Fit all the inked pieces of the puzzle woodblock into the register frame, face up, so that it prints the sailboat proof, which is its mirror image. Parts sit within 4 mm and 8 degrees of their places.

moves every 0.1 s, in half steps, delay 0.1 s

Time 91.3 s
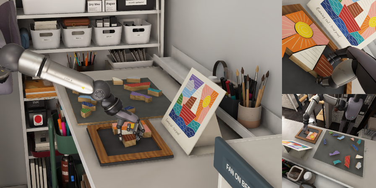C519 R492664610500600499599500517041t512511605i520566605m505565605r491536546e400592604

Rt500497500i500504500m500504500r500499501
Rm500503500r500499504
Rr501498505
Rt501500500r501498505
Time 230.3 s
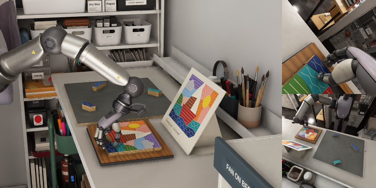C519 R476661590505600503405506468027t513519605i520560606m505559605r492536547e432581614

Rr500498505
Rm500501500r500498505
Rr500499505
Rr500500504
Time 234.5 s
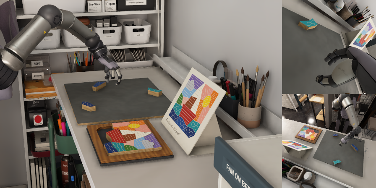C519 R467651735500600500586500449038t512514605i520565606m505565605r492534555e412573688

B498521548
B498515534
B499507517
hold
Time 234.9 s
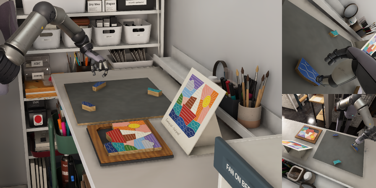C519 R450651762500600500593499462038t512514605i520565606m505565605r492534555e404573706

hold
hold
hold
hold
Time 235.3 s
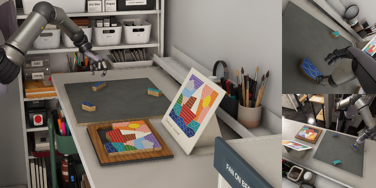C519 R450651762500600500593500463038t512514605i520565606m505565605r492534555e404573707

R498498500
hold
hold
hold
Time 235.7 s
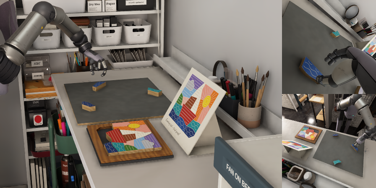C519 R450651762500600500593500463038t512514605i520565606m505565605r492534555e404573707

R498508500
R498518502
R498532502
R498538502
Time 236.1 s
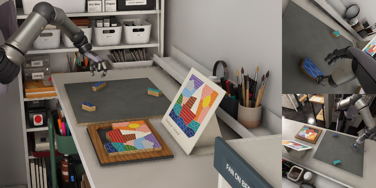C519 R450653762500600500593500463038t512514605i520565606m505565605r492534555e404574707

R498540500e515520508
R498540498e523522503
R498536498e522520501
R498530498
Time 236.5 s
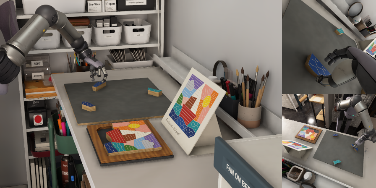C519 R450659762500600500593500463038t512514605i520565606m505565605r492534555e406577709

R498522500
R498516500
hold
hold
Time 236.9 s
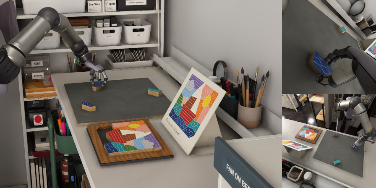C519 R450663762500600500593500463038t512514605i520565606m505565605r492534555e407579709

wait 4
R498498498
hold
hold
hold
Rt500506500i500495500m500495500
hold
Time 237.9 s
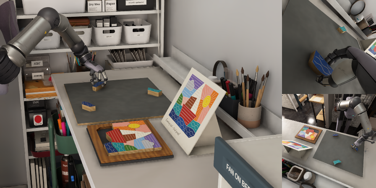C519 R450664762500600500593500463037t512514605i520564606m505565605r492534555e407579710

Rt500506500i500494500m500495500
Rt500505500i500494500m500495500
Rt500501500i500499500m500495500
Rt500503499i500498499m500499500
Rt501508498i499496499m500499499r500500499
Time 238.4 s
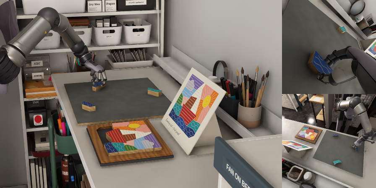C519 R450664762500600500593500463027t512519605i520559606m505558606r492534555e407579710

Rt501513497i499494499m500497498r500500497
R498494500t501513497m500495498
R498482498i499493498r500500498
R499468496r500500498
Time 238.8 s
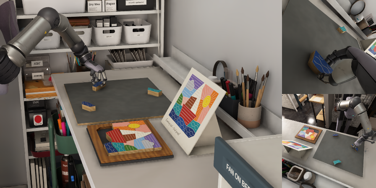C519 R450663762500600500593500463025t512521604i520559606m505559605r492534553e407579710

R501458490500504500500r500500498
R502452469500514500500r500500498
R506450441500528500500
R510458404502544500500r500500498
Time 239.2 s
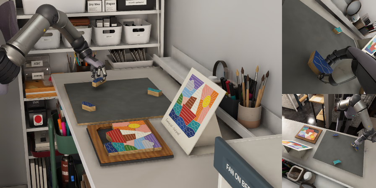C519 R450657759500600500591500459025t512521604i519559605m505559605r492534550e407576707

R516472368502560500500e508452440
R520484342502572500500e514456431
R522492329502578500500r500501499e518460429
R521496323500582500500e518466427
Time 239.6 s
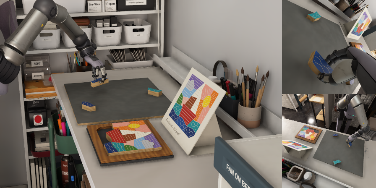C519 R453653739501600502573501432025t512521604i519559605m505558605r492534549e407568698

R521498323500582500500e519470424
R519500324500582500500r500501499e521476422
R519500324502582500500e523480420
R521500323502582500500e522486416
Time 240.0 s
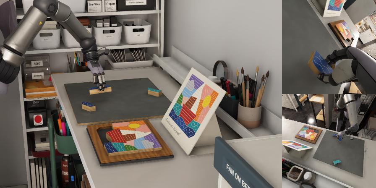C519 R457652710502600502536501407025t512521604i519559605m505558605r492535547e410563686

R521500323502584502500e522490414
R519500324502582502500e522496412
R519500324502582502500e522502412
R519500324502582502500e516504427
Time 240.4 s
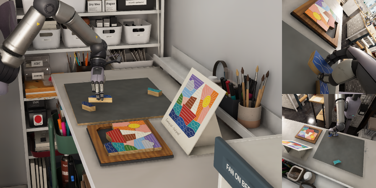C519 R461652682503600504490504401025t512521604i519559605m505558605r492536547e414561672

R519500325502582502500e514506456
R519498325502582502500e517512475
R520498327502580500500e526520468
R521498325502580500500
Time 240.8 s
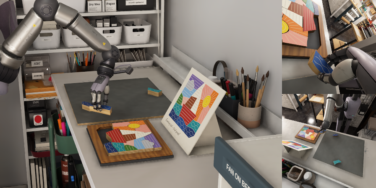C519 R465653653503600504446505416025t512521605i519559605m505558605r492536547e416561662

R521500325504580501500
R520504331504578501500
R516508346502570502500e540564411
R512512373500558502500
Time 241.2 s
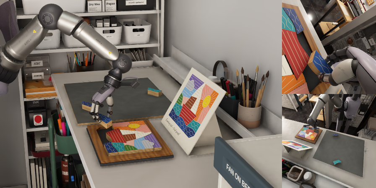C519 R469653625504600506415507447025t512521605i519559605m505558605r492536547e423568652

R507514406500542500500
R504510441500528500500
R502506471
hold
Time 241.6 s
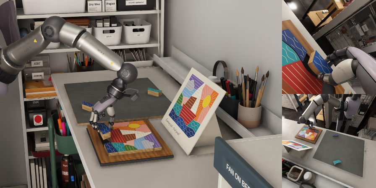C519 R470655610505600505405506469025t512521604i519559605m505558605r492536547e427577641

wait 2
R498498500
hold
R498502500498500500500
R498508502496502501500
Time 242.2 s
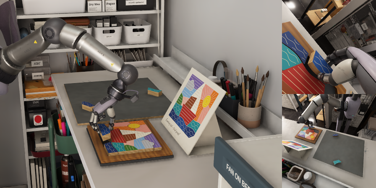C519 R470656609505600505405506470025t512521604i519559605m505558605r492536547e428578640

R500512502
R500514502
R498516502
R498514500
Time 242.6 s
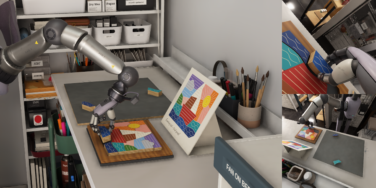C519 R471658609505600503404505471025t512521605i519559605m505558605r492536547e429579641

R500510502
R504506501
hold
R502500502
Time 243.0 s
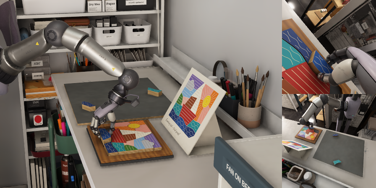C519 R471660609505600503404505471025t512521605i519559605m505558605r492536547e429580641

R500502502
R500504500
R498504500
R498504500
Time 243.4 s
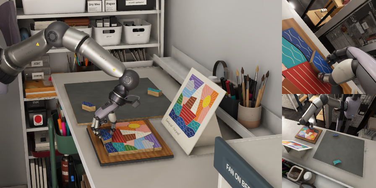C519 R471660609505600503404505471025t512521604i519559605m505559605r492536547e430581641

hold
hold
hold
hold
Rt501506499i500497500m500497499
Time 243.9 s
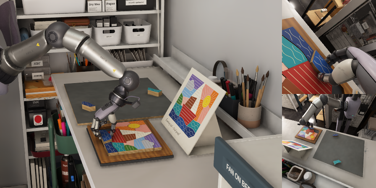C519 R471661609505600503404505471025t512521604i519559605m505558605r492536547e430581641

Rt499500500i500499500m500499500
Rt500498500i500501500m500502500
R498498502t500498500i500503500m500503500
Rt500497500i500504500m500504500
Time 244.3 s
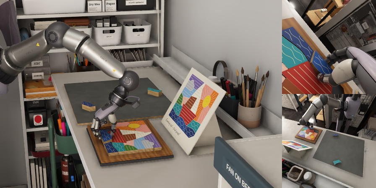C519 R471661609505600503404505471029t512518605i520560606m505560605r492536547e430581641

Rt500496500i500504500
Rm500502500r500499504
hold
Rm500501500r500499505
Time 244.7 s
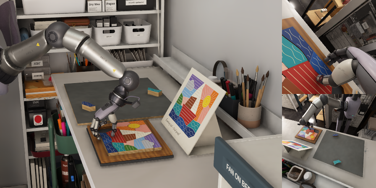C519 R471661609505600503404505471036t512515605i520564606m505563605r492535549e430581641

Rr500499505
Rt501500500
hold
hold
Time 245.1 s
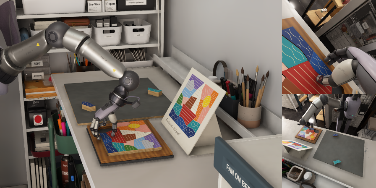C519 R471661609505600503404505471037t512515605i520564606m505564605r492534555e430581641

R498482500i500499500
R498468502
R503454506500496498500
R512452512500490498500
R530456526498474498500
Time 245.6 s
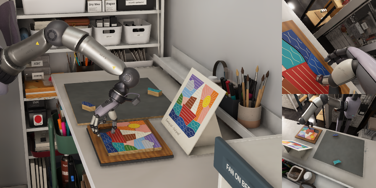C519 R471657609505600503405506471036t513515605i520563606m505564605r492534555e429580641

R553466543498456498500e508500529
R578478566496432499500e516508544
R595488585495414497500
R603494600495402497500
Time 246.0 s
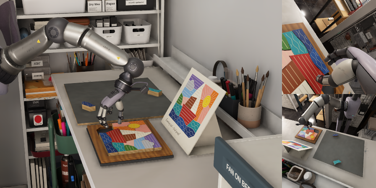C519 R479651615505600503413506451036t513515605i520563606m505564605r492534555e430579646

R600498607497396496500
R595498610497396494500
R589498613497394494500
R581498614497394492500e497494547
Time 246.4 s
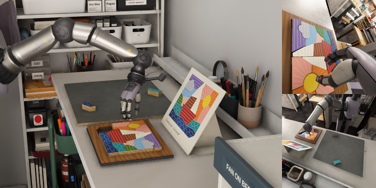C519 R496651631505600504452506412036t513515605i520563606m505564605r492534555e433580657

R573498617495394493500e494492539
R568498620495396493500
R560496621497396492500
R552496624497396492500
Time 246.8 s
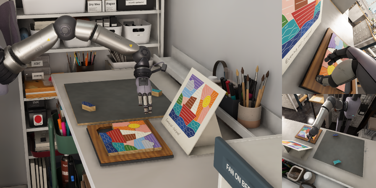C519 R509651649505600505510504401036t513515605i520563606m505564605r492534555e432580665

R544496625497394492500
R537496628497394492500
R531498629497394492500
R523498632497394492500e501498492
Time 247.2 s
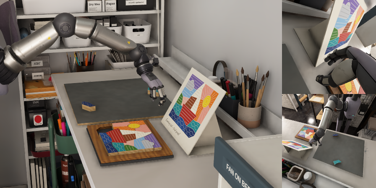C519 R517651669505600505563501423036t513515605i520563606m505564605r492534555e431578669

R515498633497396492500e508506483
R507496636497396492500e513514476
R499496637497396490500
R494496640497394490500
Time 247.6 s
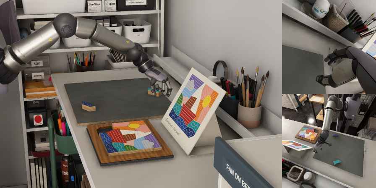C519 R520651691505600506596497471036t513515605i520563606m505564605r492534555e432579667

R488496643497394490500
R480496644497394490500
R474496643499398490500
R470498632499404492500
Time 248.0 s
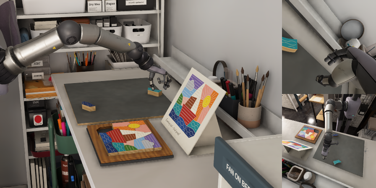C519 R519651715505600506595493530036t513515605i520563606m505564605r492534555e436586664

R470502617499416492500
R473508591499434494500
R479512564501454496500
R485508536502472498500
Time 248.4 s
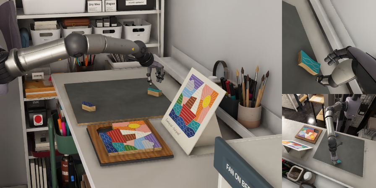C519 R515652735506600507570491571036t513515605i520563606m505564605r492534555e440597668

hold
hold
R496498503
hold
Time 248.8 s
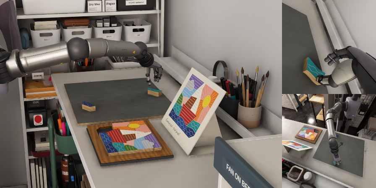C519 R513653739506599508561490579036t513515605i520563606m505564605r492534555e441601670

hold
R498514502
R500530502
R500542502
R501542504
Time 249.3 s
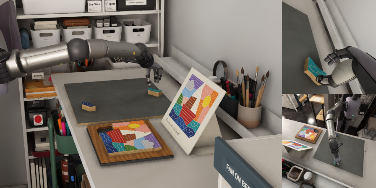C519 R514655739506599508560489579036t513515605i520563606m505564605r492534555e441602670

R499536504
R499528504
R498520502
R498514500
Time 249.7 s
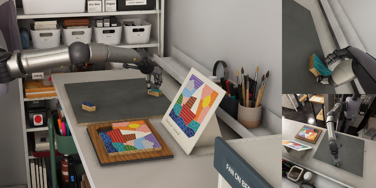C519 R514662740506599508560489579036t513515605i520563606m505564605r492534555e441606672

hold
R498502500
hold
hold
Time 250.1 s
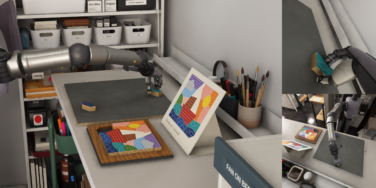C519 R514664740506599509561489579036t513515605i520563606m505564605r492534555e442607672

hold
Rt500506500i500494500m500495500
hold
Rt500505500i500494500m500495500
Rt500505500i500494500m500495500
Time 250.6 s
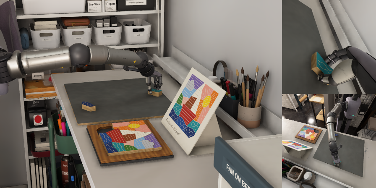C519 R514664740506599508561489579027t513519605i520558606m505560605r492534555e442607672

Rt500505500i500494500m500495500
Rt500500499i500499500m500495500
Rt500505499i500497499m500499499
Rt501510497i499495498m500498498r500500498
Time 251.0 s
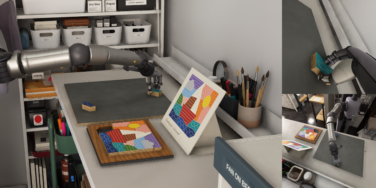C519 R514664740506599509561489579024t513519605i520556606m505556606r492534555e442607672

Rt501515497i499493498m500496498
Rr500500497
R496492501t501512497
R496480501r500500498
